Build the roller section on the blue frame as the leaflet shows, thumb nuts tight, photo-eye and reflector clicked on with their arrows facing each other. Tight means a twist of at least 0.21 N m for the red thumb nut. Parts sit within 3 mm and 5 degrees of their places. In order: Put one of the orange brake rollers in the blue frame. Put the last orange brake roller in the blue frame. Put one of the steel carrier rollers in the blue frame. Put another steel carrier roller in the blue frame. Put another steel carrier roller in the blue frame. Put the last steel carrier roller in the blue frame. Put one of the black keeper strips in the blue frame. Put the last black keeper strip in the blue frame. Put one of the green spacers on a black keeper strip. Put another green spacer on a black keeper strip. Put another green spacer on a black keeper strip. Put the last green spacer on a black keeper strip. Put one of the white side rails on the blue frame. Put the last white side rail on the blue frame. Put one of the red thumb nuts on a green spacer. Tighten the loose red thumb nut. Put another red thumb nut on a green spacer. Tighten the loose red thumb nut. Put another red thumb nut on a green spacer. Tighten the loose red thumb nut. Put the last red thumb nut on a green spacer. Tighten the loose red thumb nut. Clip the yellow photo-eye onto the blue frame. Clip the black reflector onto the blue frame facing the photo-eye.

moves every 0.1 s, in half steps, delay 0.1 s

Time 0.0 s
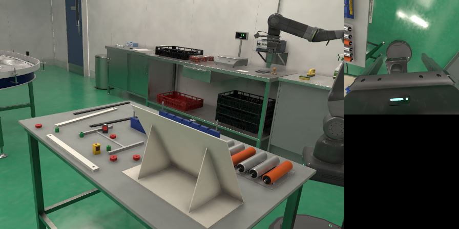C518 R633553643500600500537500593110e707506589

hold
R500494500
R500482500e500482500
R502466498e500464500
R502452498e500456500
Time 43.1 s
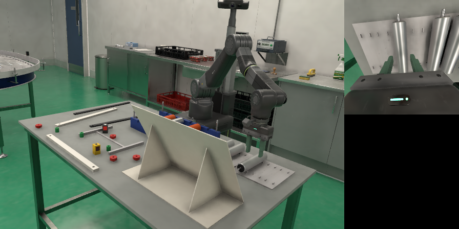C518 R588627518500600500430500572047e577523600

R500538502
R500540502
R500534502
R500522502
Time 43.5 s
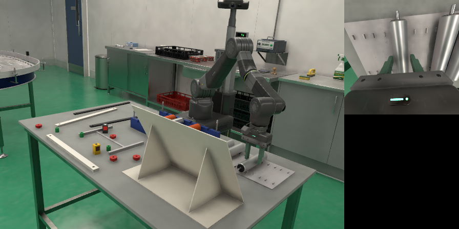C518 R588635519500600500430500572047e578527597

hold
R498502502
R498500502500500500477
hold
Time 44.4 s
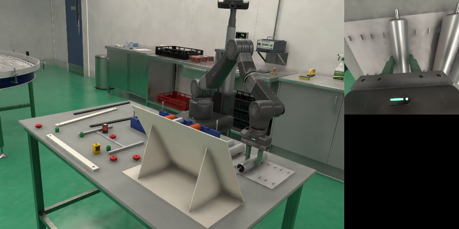C518 R588638519500600500430500572039e578528596

R498454502
R492426506
R487406515
R471404531
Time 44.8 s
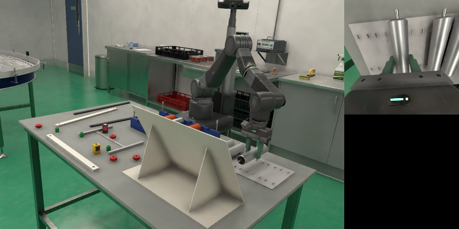C518 R587627519500600500430500572039e577524599

R456416546
R441436559
R433452567
R427468573
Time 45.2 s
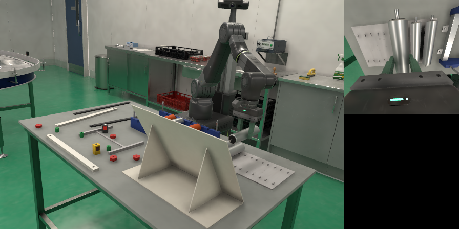C518 R576610530500600500430500572039e570511611

R426480578
R426488578
R426492578
R423496576
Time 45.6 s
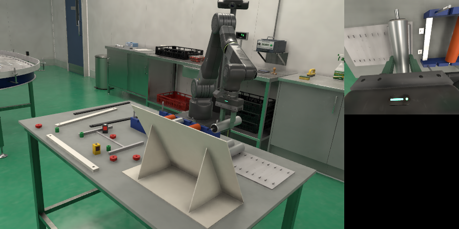C518 R560607546500600500430500572039e561501624

R423498576
R424498578
R426498578
R426498578
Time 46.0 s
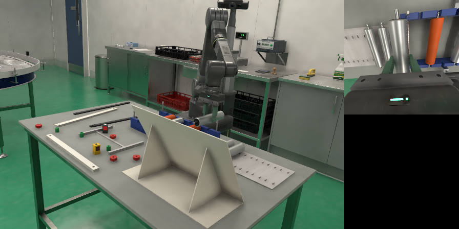C518 R543607562500600500430500572039e554495636

R424498578
R423502576
R425508576
R427522573
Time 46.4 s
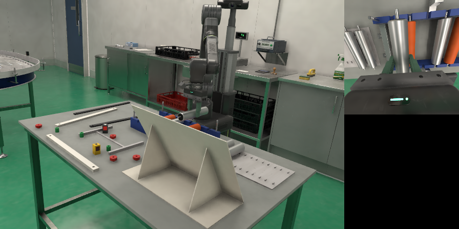C518 R527607579500600500430500572039e548491647

R431536569
R445554555
R462564538
R481556519
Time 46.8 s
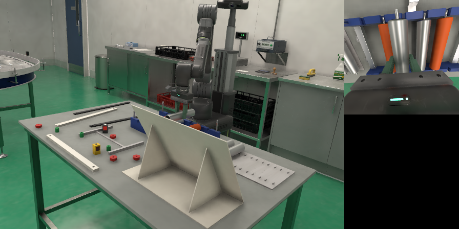C518 R513617592500600500430500572039e544491649

R492540508
R498522502
R500512502
hold
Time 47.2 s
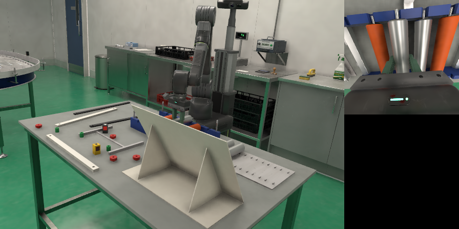C518 R512625593500600500430500572039e541493642

hold
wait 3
R502500500
hold
hold
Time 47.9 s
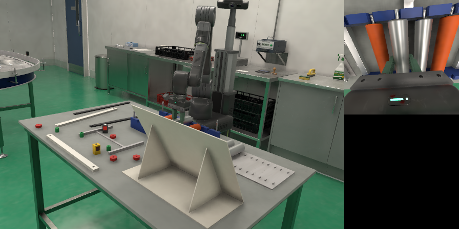C518 R512626593500600500430500572039e541493641

hold
R500506502
R500516504
R500520504
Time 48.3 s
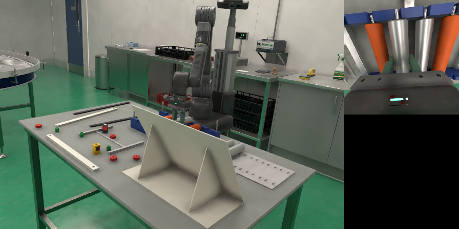C518 R512627593500600500430500572039e541493640

R500518502
R500516502
R500514500500500500515
R500508502500500500508
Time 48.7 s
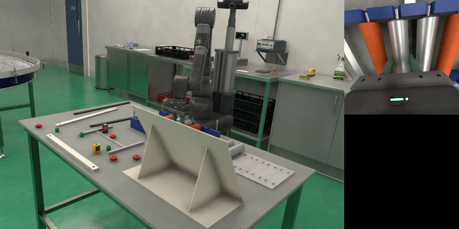C518 R512632594500600500430500572039e540495636

R500502502
hold
hold
hold
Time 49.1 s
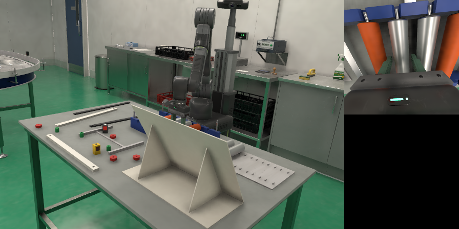C518 R512632594500600500430500572046e539496635

hold
hold
R500480502
R500460500
R506448496
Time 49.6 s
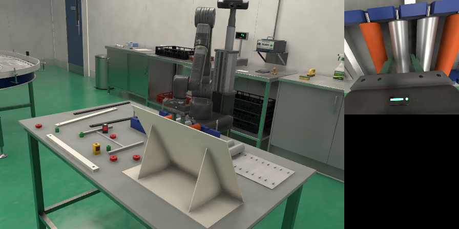C518 R512630594500600500430500572047e540495637

R515448485
R536462466
R558478447
R569490435
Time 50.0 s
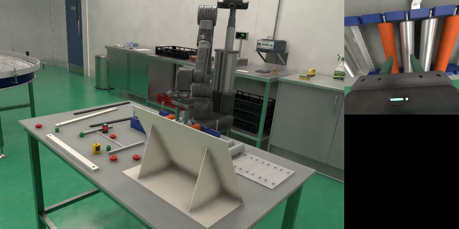C518 R518620588500600500430500572047e543492644

R573496429
R575500426
R575500428
R575500428
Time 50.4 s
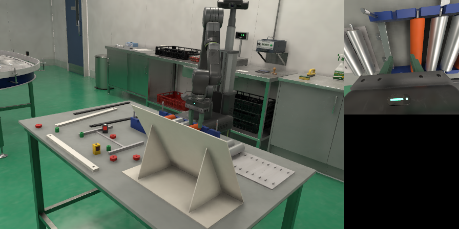C518 R534619572499600500430499572047e549494636

R575498428
R575498428
R575500428
R573500429
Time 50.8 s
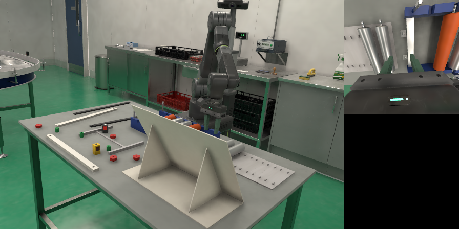C518 R550619556499600500431499572047e556499627

R571500431
R565508439
R554520449
R533526468
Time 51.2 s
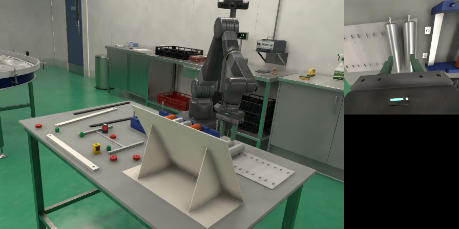C518 R566621542499600500431499572047e564506617

R513528487
R504520498
R500512502
hold
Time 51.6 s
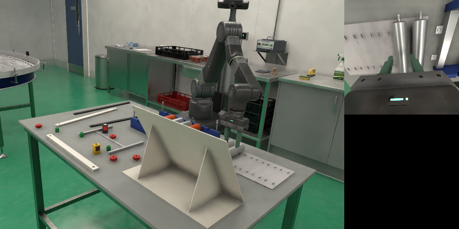C518 R569626538500600500430500572047e567510611

hold
hold
hold
R500512502
R500526502
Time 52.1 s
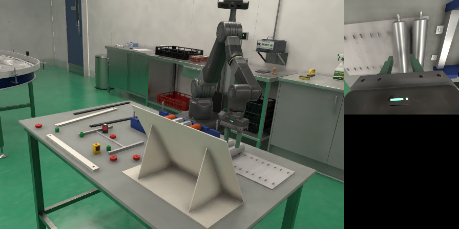C518 R569627538500600500430500572047e567510611

R500538502
R498542504
R498534502
R500522502
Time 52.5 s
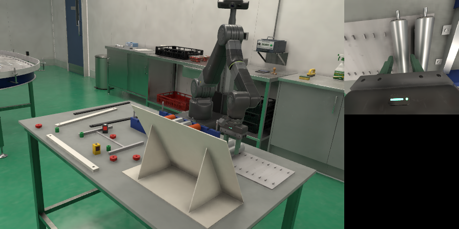C518 R569635539500600500430500572047e568513607

R500510502
hold
hold
R500498502500500498477
hold
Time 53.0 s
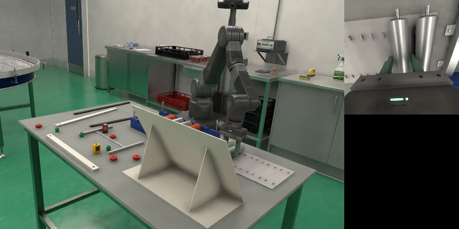C518 R569638539500600500430500572047e568515606

hold
hold
hold
hold
hold
